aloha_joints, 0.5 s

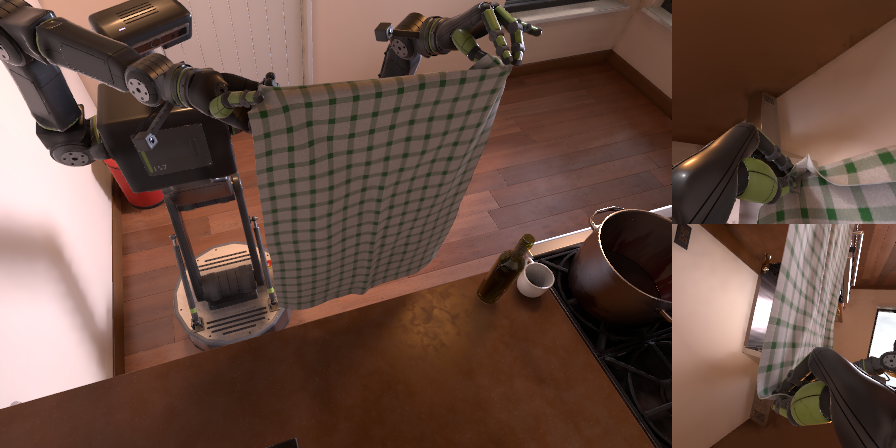R joints 170 -5 -132 84 -11 -11 32, 466 194 1582, 67 39 63, 18 74 -65, 0, tips 14 38 125, 21 49 125, 4 48 126, -13 47 122, -27 48 109. L joints 89 72 -21 89 40 -47 39, 465 569 1585, 97 16 -16, -10 -36 -93, 0, tips 15 -36 125, 22 -51 126, 3 -52 126, -12 -47 122, -27 -90 109. Torso joints 471. Camera 929 140 1946, -55 20 -81, 30 95 3
[1.554, 1.254, -0.372, 1.549, 0.695, -0.829, 0.688, 0.00, 0.015, -0.036, 0.125, 0.022, -0.051, 0.126, 0.003, -0.052, 0.126, -0.012, -0.047, 0.122, -0.027, -0.090, 0.109, 2.967, -0.093, -2.303, 1.459, -0.186, -0.191, 0.566, 0.00, 0.014, 0.038, 0.125, 0.021, 0.049, 0.125, 0.004, 0.048, 0.126, -0.013, 0.047, 0.122, -0.027, 0.048, 0.109, 0.471]

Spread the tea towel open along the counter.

[1.366, 1.487, -0.292, 1.750, 0.661, -0.840, 0.924, 0.00, 0.016, -0.052, 0.120, 0.020, -0.042, 0.122, 0.004, -0.047, 0.124, -0.012, -0.048, 0.122, -0.028, -0.090, 0.109, 2.904, 0.065, -2.132, 1.684, -0.175, -0.378, 0.268, 0.00, 0.016, 0.048, 0.122, 0.021, 0.046, 0.124, 0.004, 0.045, 0.125, -0.013, 0.047, 0.122, -0.027, 0.048, 0.109, 0.471]
